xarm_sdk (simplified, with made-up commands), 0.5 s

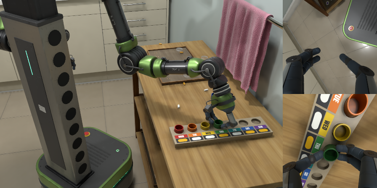R 92 -738 785, 1 3 -100, 28 96 3, 26, tips 0 -21 130, 12 21 130, -12 22 130. L 188 236 688, 34 5 -94, -93 -14 -34, 49, tips 0 34 146, 12 -33 147, -12 -33 147. Base. Camera -733 -982 1482, 67 49 -55, 58 -81 -3
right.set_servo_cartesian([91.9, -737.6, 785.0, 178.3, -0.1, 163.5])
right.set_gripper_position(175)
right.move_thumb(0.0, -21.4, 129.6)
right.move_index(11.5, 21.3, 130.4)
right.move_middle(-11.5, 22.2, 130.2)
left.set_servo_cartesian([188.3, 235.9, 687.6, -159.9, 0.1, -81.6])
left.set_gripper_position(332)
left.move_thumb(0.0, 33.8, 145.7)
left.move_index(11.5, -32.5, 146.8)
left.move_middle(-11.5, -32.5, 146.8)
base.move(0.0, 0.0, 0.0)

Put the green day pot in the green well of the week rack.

right.set_servo_cartesian([92.2, -737.4, 781.6, 178.4, -0.1, 163.5])
right.set_gripper_position(233)
right.move_thumb(0.0, -26.6, 129.7)
right.move_index(11.5, 25.8, 130.8)
right.move_middle(-11.5, 26.8, 130.6)
left.set_servo_cartesian([188.3, 235.8, 687.6, -160.0, 0.0, -81.6])
left.set_gripper_position(333)
left.move_thumb(0.0, 34.0, 145.7)
left.move_index(11.5, -32.5, 147.0)
left.move_middle(-11.5, -32.5, 147.0)
base.move(-0.1, 0.0, 0.0)
